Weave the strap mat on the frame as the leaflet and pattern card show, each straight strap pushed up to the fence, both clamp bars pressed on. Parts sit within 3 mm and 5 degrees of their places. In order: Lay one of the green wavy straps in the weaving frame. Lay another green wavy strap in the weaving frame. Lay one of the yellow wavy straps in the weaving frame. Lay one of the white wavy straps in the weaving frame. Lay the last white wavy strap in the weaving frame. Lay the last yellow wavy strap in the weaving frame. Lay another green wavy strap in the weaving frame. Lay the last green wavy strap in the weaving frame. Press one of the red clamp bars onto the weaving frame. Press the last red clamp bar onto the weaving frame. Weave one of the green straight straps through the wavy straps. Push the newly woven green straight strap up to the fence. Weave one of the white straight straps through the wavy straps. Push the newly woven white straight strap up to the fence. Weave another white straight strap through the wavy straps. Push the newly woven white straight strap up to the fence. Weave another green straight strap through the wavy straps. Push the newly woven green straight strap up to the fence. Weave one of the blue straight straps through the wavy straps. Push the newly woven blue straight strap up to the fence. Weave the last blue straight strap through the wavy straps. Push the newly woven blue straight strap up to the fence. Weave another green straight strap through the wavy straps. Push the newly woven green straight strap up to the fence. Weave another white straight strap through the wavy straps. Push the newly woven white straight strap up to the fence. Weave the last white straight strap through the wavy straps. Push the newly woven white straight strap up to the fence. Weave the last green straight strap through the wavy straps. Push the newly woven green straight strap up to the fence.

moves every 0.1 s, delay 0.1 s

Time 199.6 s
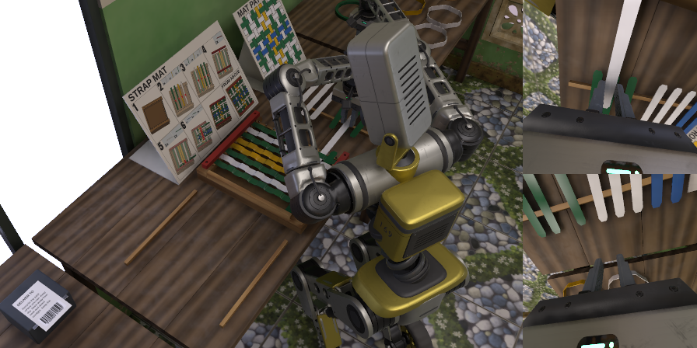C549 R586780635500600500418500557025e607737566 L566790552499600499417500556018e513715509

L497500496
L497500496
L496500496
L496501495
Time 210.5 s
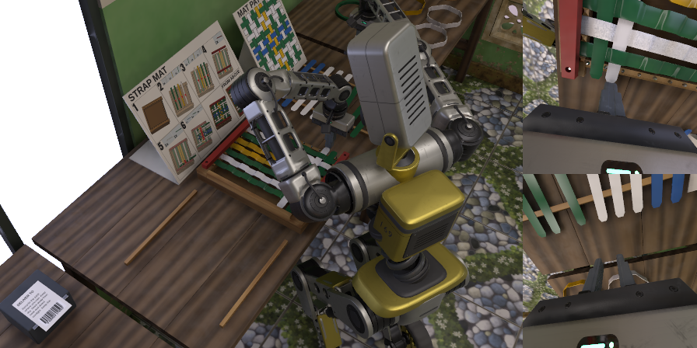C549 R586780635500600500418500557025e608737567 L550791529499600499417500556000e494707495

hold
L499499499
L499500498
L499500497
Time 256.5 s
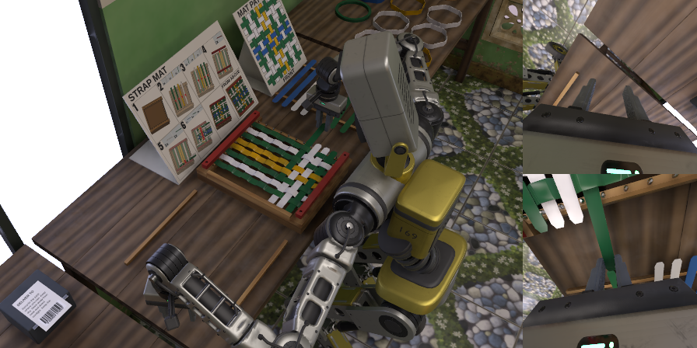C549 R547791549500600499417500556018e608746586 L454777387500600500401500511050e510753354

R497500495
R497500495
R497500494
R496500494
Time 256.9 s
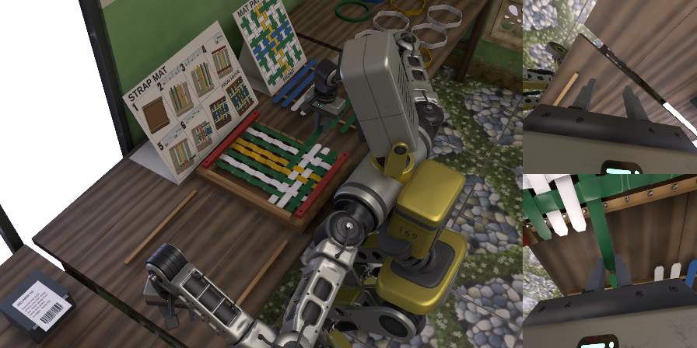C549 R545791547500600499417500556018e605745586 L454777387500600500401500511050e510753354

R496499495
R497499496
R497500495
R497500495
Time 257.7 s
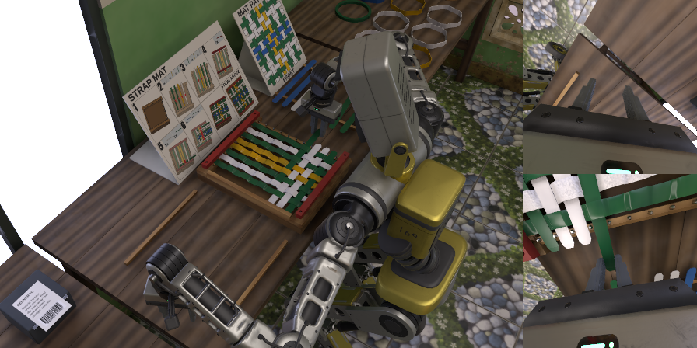C549 R542791542500600499417500556018e600744586 L454777387500600500401500511050e510753354

R497500496
R496500496
R496500495
R497500495
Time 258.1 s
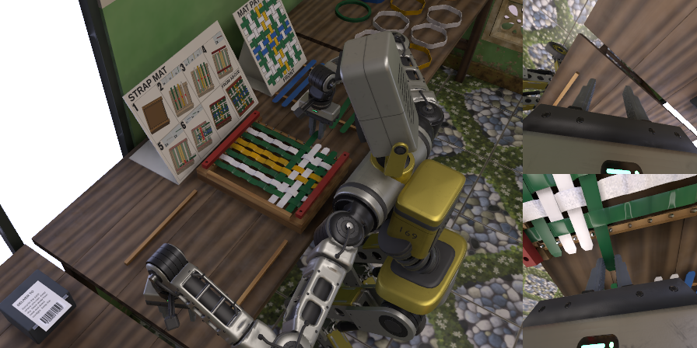C549 R541791540500600499417500556018e597744585 L454777387500600500401500511050e510753354

R497500495
R497500495
R497500495
R498500496
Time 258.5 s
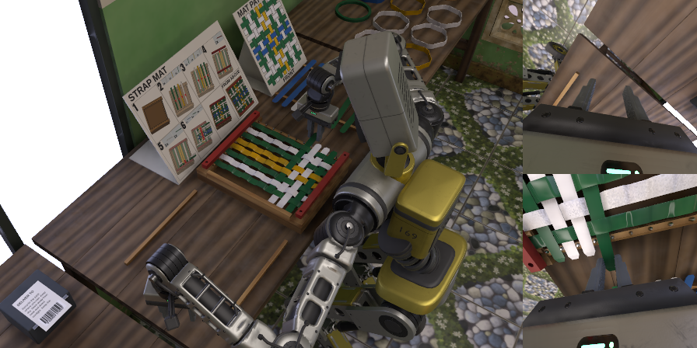C549 R539791538500600499417500556018e594744585 L454777387500600500401500511050e510753354

hold
hold
R500500500
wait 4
R500500500500500500514
R500500500500500500506
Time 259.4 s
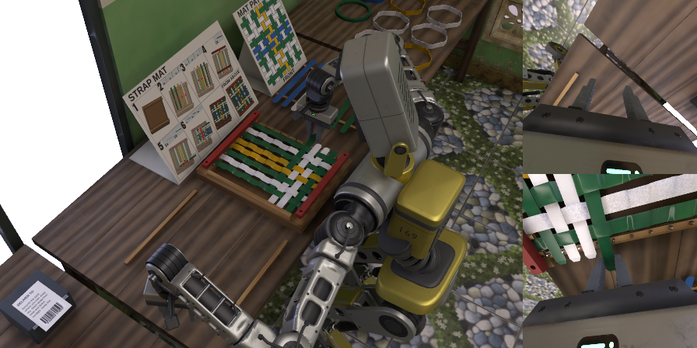C549 R539791538500600499417500556018e593744585 L454777387500600500401500511050e510753354

hold
hold
hold
R503500505
R507501511
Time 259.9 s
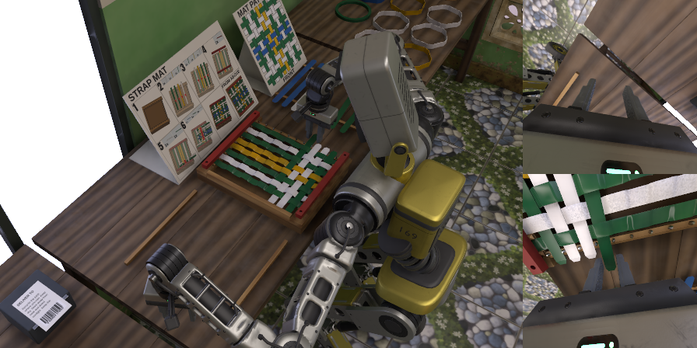C549 R539791538500600499417500556024e593744585 L454777387500600500401500511050e510753354

R511501515
R511501516
R508501511
R503500505
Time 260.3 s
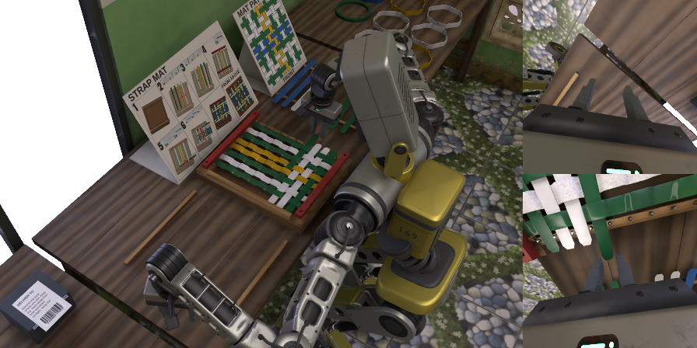C549 R543791543500600499417500556024e601745586 L454777387500600500401500511050e510753354

hold
R500500500
R500500500501500500476
hold
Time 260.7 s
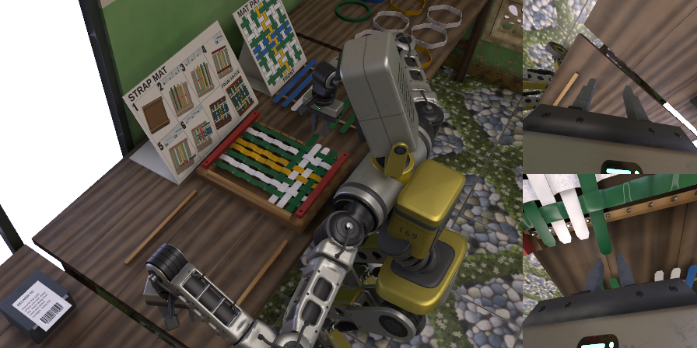C549 R544791545500600499417500556024e602745586 L454777387500600500401500511050e510753354

hold
hold
hold
R499500499
R498500497
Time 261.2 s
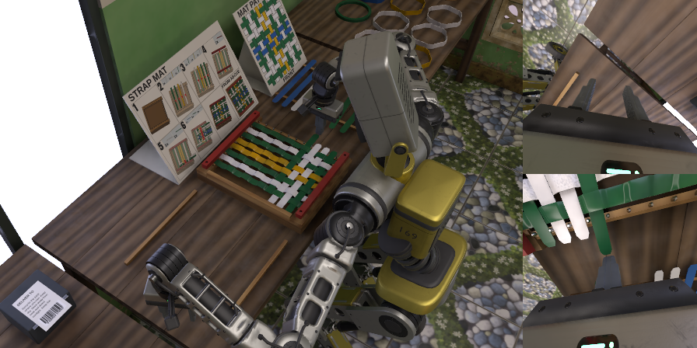C549 R544791545500600500417500556000e602745586 L454777387500600500401500511050e510753354

R497500496
R497500496
R497500496
R497500495
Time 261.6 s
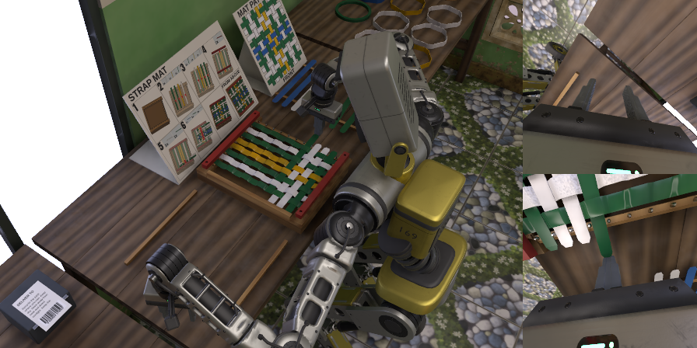C549 R543791543500600500417500556000e600745586 L454777387500600500401500511050e510753354

R497500495
R497501495
R497501496
R497500496
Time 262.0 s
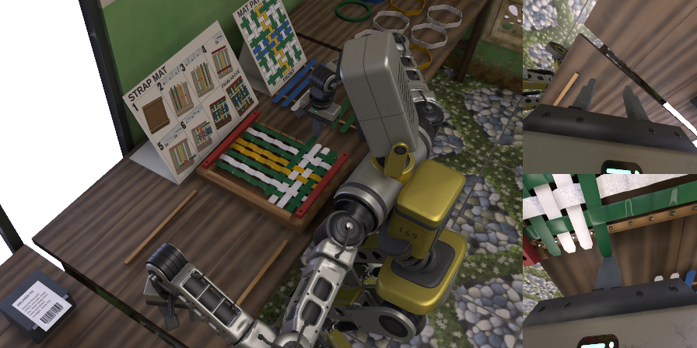C549 R541791541500600500417500556000e597745585 L454777387500600500401500511050e510753354

R497500495
R497500495
R497500496
R497500496e495496499
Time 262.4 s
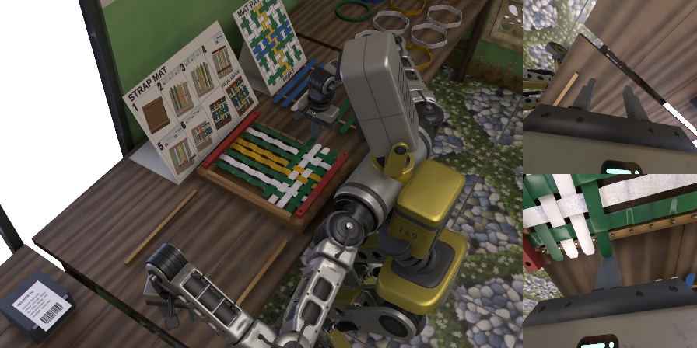C549 R540791539500600500417500556000e595745585 L454777387500600500401500511050e510753354

R497500496
R498500497
R499500499
R499500499
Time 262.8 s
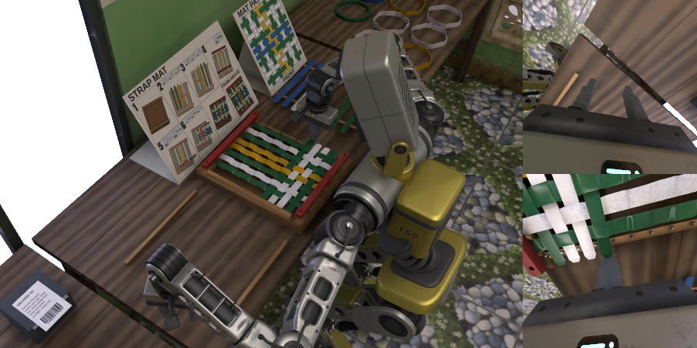C549 R539791537500600500417500556000e593744585 L454777387500600500401500511050e510753354

R499500499
R499500499
R499500499
R499500498
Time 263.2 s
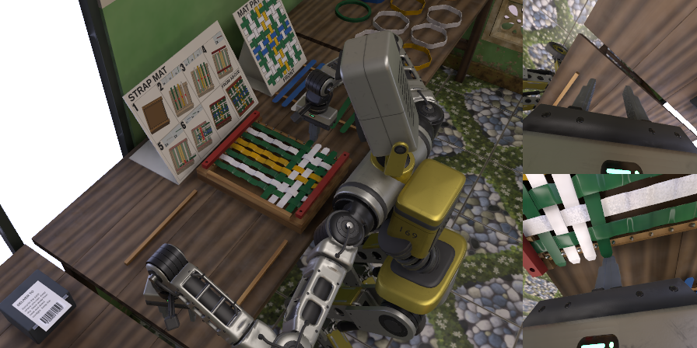C549 R538791537500600500417500556000e592744585 L454777387500600500401500511050e510753354

R499501498
R500500500
hold
hold
hold
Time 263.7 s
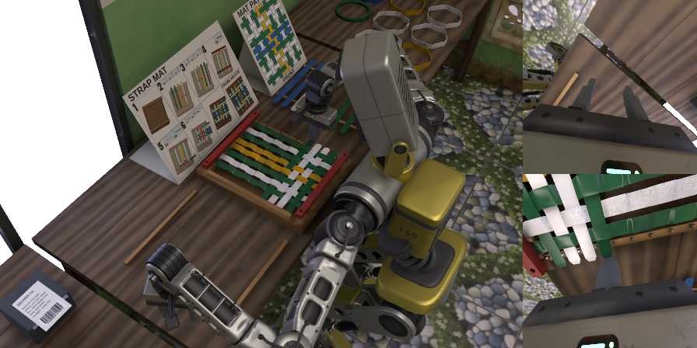C549 R538791537500600500417500556000e592744584 L454777387500600500401500511050e510753354

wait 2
R505500506
R510499514500500500525
R512497524
R512496532
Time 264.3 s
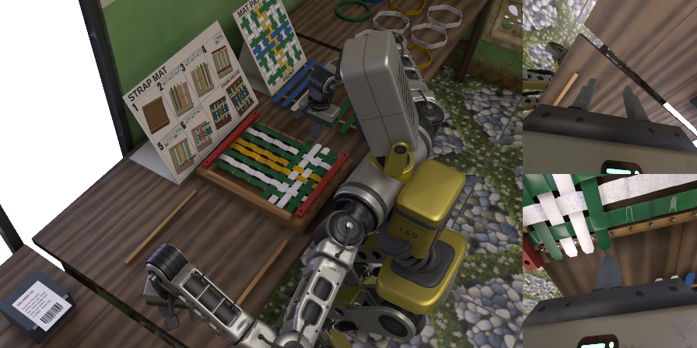C549 R541791541500600500417500555012e596744585 L454777387500600500401500511050e510753354

R511499540
R508502546
R505504551500501500500
R504504552
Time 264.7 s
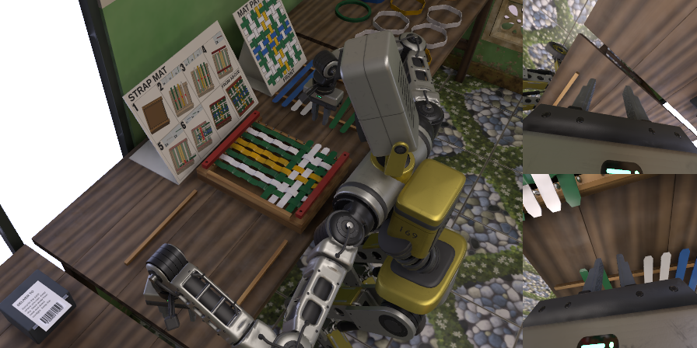C549 R545791559500600500417500556025e610746586 L454777387500600500401500511050e510753354

R505503551500500500500
R506502549
R506501548
R505500548
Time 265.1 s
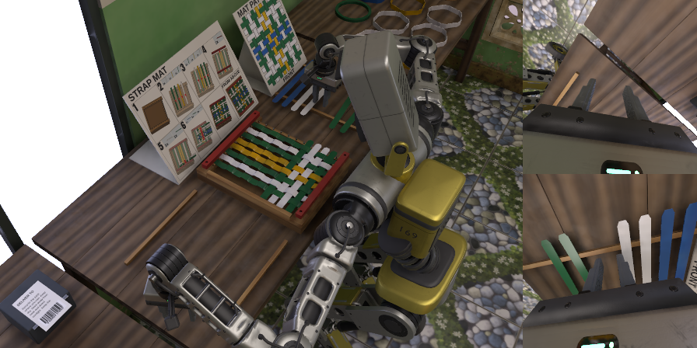C549 R547792579500600499417501556025e618747585 L454777387500600500401500511050e510753354

R504500549e501496499
R504500550
R504499549
R505500548
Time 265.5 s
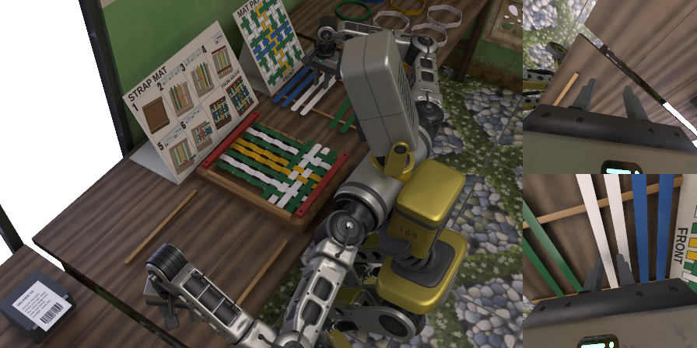C549 R549792603500600499417500556025e619747585 L454777387500600500401500511050e510753354

R506501549
R506502548
R504503543
R502504536
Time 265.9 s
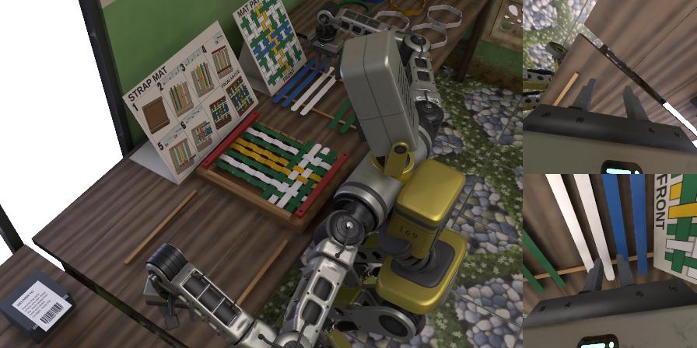C549 R552792621500600499417501556025e614747586 L454777387500600500401500511050e510753354

R502508526
R502511516
R501508508
hold
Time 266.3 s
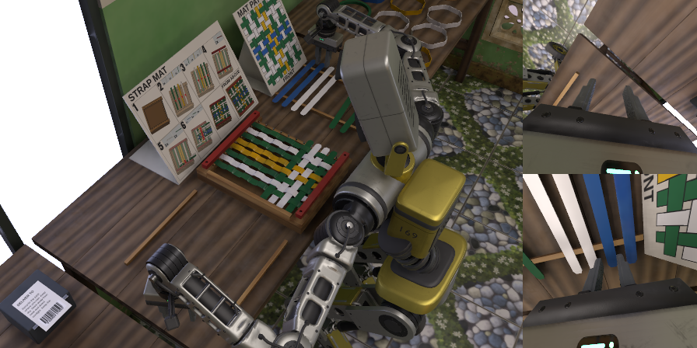C549 R553796634500600499417500556025e607747586 L454777387500600500401500511050e510753354

R499500500
R499500500500501500500
hold
hold
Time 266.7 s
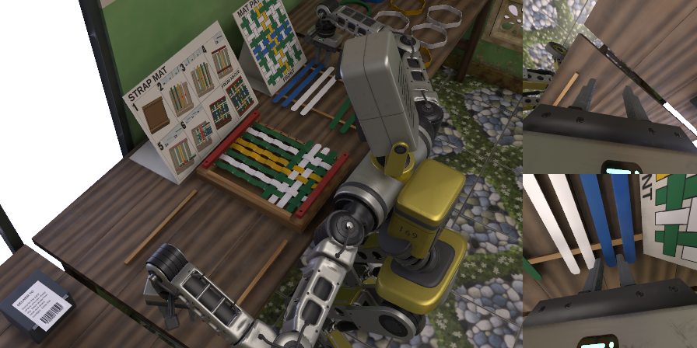C549 R553796634500600499417500556025e606747586 L454777387500600500401500511050e510753354

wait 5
R500501499
R500503499
R500504500
R500504500
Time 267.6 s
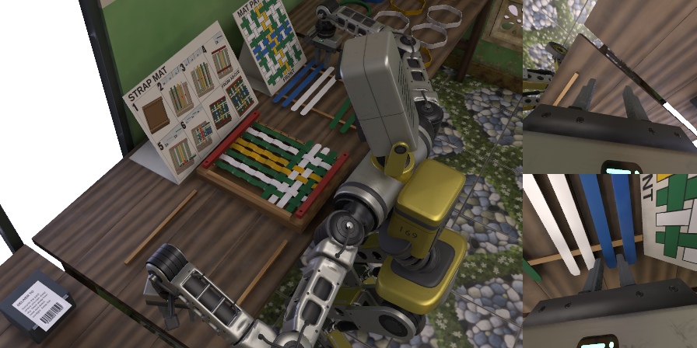C549 R553797634500600499418500557025e607748586 L454777387500600500401500511050e510753354

R500504499
R500504499
R500503500
R500502500
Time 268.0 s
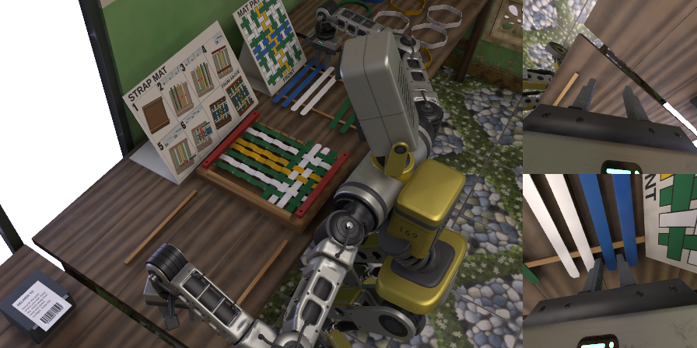C549 R553799633500600499418500557025e607748586 L454777387500600500401500511050e510753354

hold
hold
hold
R500500500500499500489
hold
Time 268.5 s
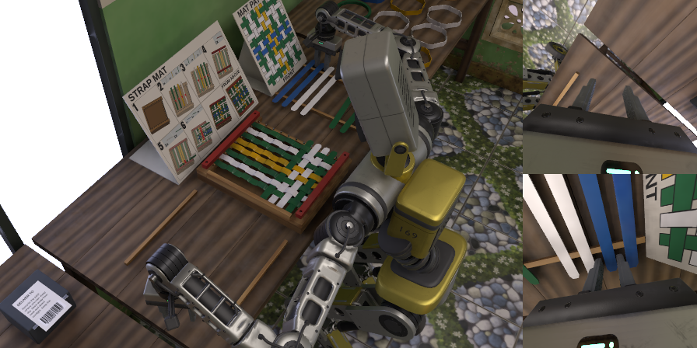C549 R553799633500600499417500556025e607749586 L454777387500600500401500511050e510753354

hold
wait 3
R500494500
R500487499
R502483495
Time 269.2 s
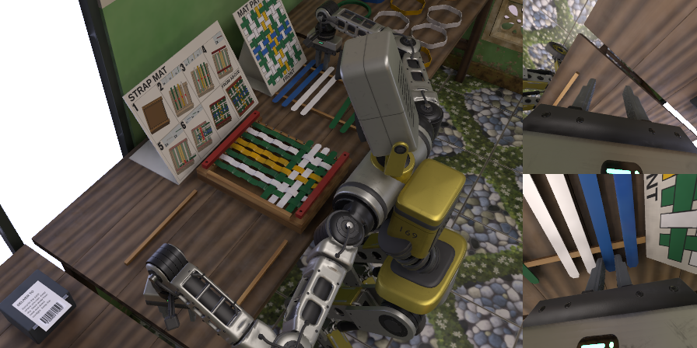C549 R553799633500600499417500556018e607748586 L454777387500600500401500511050e510753354

R507483489
R512488480
R516495472
R517498468
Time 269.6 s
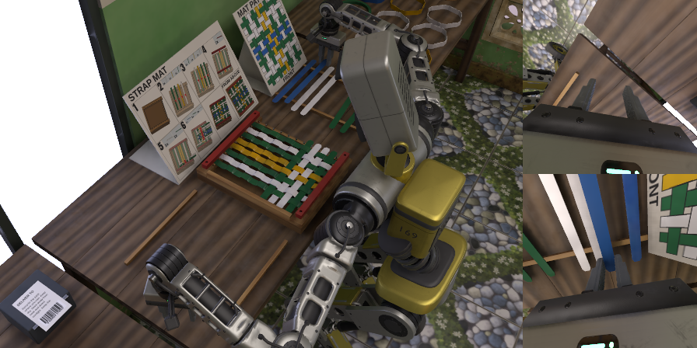C549 R555791629500600500417500556018e613746586 L454777387500600500401500511050e510753354

R516499466
R516499467
R516498468
R515497468499501500500
